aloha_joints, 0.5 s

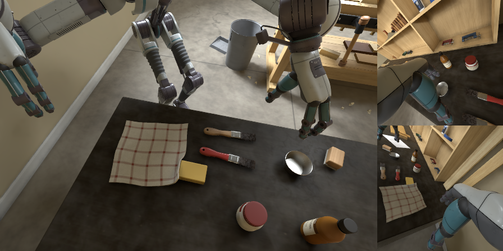R joints 18 70 62 116 83 -99 7, 499 -618 287, 0 0 -100, 100 3 0, 116, tips 21 -10 153, 30 126 155, 6 127 154. L joints 116 16 -62 91 46 -97 57, 845 -84 215, 0 0 -100, -100 6 0, 116, tips 22 10 153, 30 -126 155, 6 -126 154. Torso joints 280. Camera 962 -501 621, -46 33 -82, 54 84 3
[2.024, 0.280, -1.090, 1.592, 0.800, -1.689, 1.002, 0.98, 0.022, 0.010, 0.153, 0.030, -0.126, 0.155, 0.006, -0.126, 0.154, 0.306, 1.224, 1.078, 2.029, 1.448, -1.723, 0.129, 0.98, 0.021, -0.010, 0.153, 0.030, 0.126, 0.155, 0.006, 0.127, 0.154, 0.280]

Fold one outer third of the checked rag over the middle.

[1.981, 0.267, -1.081, 1.680, 0.872, -1.593, 0.827, 0.65, 0.022, -0.010, 0.153, 0.030, -0.106, 0.155, 0.006, -0.105, 0.154, 0.302, 1.243, 0.991, 1.982, 1.497, -1.630, 0.008, 0.65, 0.022, 0.010, 0.153, 0.030, 0.105, 0.155, 0.006, 0.105, 0.154, 0.280]
